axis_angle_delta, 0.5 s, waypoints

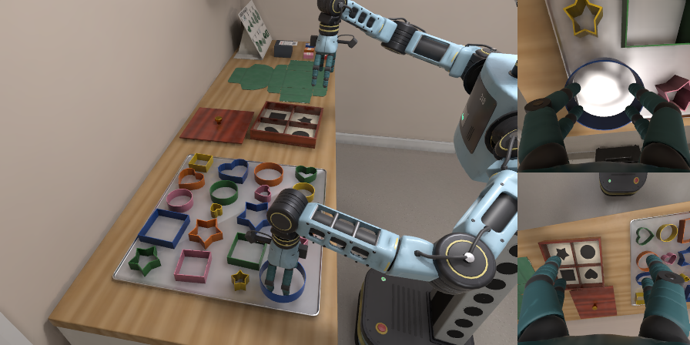R 540 -179 1161, 0 0 -100, 0 100 0, 112, tips 19 -66 131, 19 66 131, -19 66 131, -19 -66 131. L 501 439 908, 0 0 -100, 0 -100 0, 64, tips 19 41 132, 19 -39 131, -19 -39 131, -19 41 131. Base. Camera 410 885 1589, 25 -74 -63, -95 -32 0

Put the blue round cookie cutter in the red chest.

right position: 0.0 0.0 0.0; rotation: 0.19 0.98 -0.06 0.1
left position: -0.1 0.0 4.3; rotation: -0.55 0.83 -0.10 0.2; gripper: 11.2; thumb: 0.2 3.4 -0.9; index: 0.0 -4.7 -1.5; middle: 0.0 -4.7 -1.5; ring: 0.0 4.5 -1.5
